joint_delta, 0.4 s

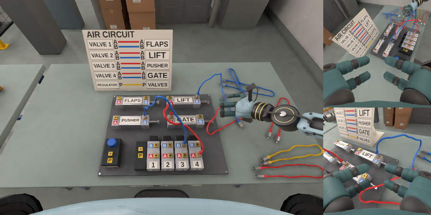R joints 95 83 -133 118 -56 -1 -132, 478 -245 973, 65 54 -54, 54 -82 -17, 26, tips 19 -21 109, 19 21 109, -19 21 109, -19 -21 109. L joints 60 120 -51 114 149 -67 20, 383 381 1241, 45 -60 -66, -86 -50 -13, 26, tips 19 21 109, 19 -21 109, -19 -21 109, -19 21 109. Torso joints 792. Base. Head 0 57. Camera 122 1 1479, 54 0 -84, 0 -100 0

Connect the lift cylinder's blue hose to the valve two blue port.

R681533375496231645796500t500500500i500501500m500500500r500500500 L500500500500500500500501t500500500i500499500m500500500r500500500 B500500500 E499500
